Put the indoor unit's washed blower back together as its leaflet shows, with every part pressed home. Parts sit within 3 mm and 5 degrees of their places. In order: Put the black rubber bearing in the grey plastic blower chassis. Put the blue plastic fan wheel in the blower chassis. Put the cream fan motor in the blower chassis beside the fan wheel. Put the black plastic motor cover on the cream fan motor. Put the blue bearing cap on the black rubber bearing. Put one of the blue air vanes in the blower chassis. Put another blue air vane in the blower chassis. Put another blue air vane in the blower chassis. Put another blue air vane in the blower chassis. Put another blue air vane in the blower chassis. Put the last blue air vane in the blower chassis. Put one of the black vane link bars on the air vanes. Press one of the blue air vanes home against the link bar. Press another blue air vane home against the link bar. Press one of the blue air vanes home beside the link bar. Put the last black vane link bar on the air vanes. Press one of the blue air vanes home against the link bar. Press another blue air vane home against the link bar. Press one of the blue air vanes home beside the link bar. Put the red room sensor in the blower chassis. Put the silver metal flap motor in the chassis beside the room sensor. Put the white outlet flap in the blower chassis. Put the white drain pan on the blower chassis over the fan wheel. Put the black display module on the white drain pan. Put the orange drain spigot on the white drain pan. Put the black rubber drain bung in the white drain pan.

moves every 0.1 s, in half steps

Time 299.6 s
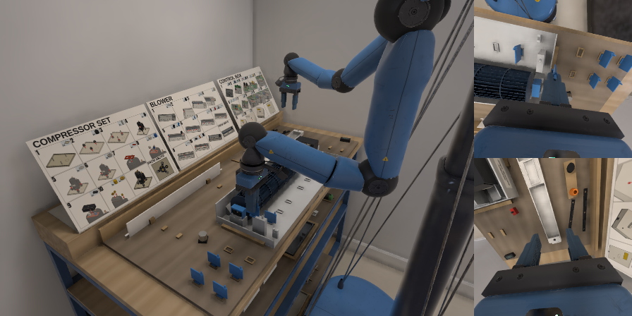C527 R563619614500600500422500563051e604569546 L505634427499600500442499419002e578595403

L554490548
L550500553
L545508556
L543514558
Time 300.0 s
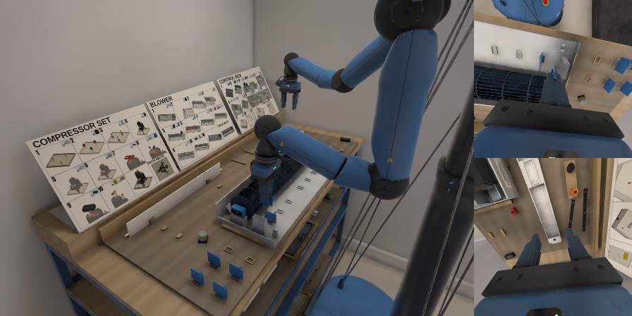C527 R563619614500600500422500563051e604569546 L516634439499600500442499419002e582595400

L542516559
L541516561
L537518562
L532528558
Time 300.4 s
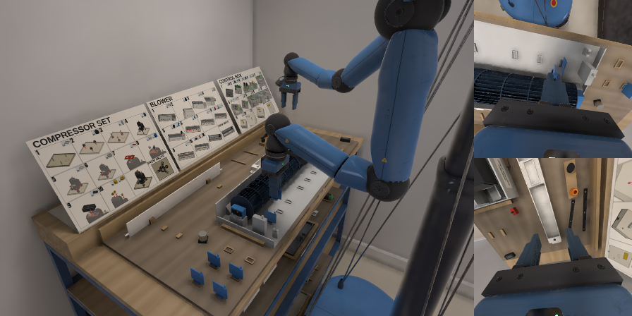C527 R563619614500600500422500563051e604569546 L524638452500600499442499419002e581595398

L527542552
L521556537
L515564521
L510558507
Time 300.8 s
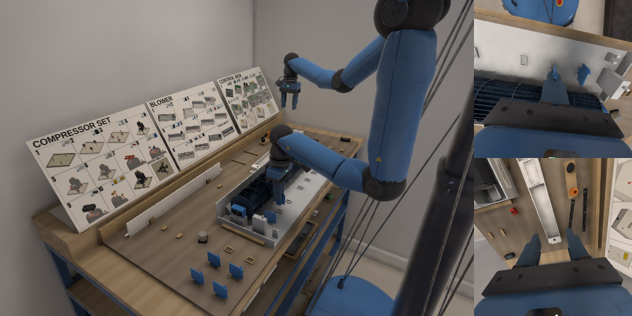C527 R563619614500600500422500563051e604569546 L528650459500600500442500419002e580595398

L506544501
L502524499
hold
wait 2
L500500500
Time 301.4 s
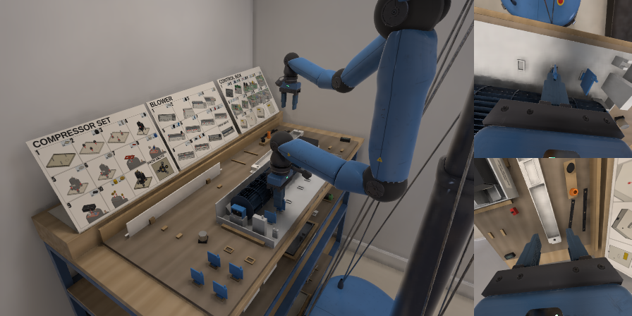C527 R563619614500600500422500563051e604569546 L529655459500600500442500419002e580595397

L499502498
L499504498
L500504500
L501506502
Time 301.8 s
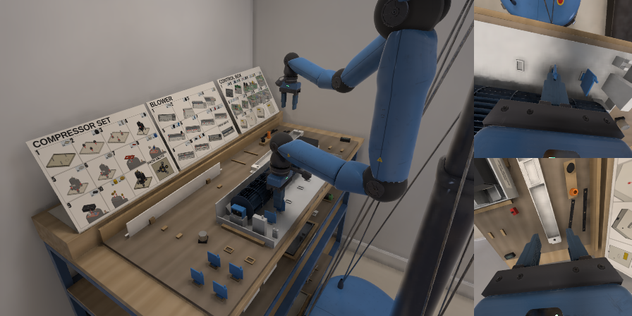C527 R563619614500600500422500563051e604569546 L529656459500600500442500419002e580595398

L501506502
L503508500
L503510500
L503512500
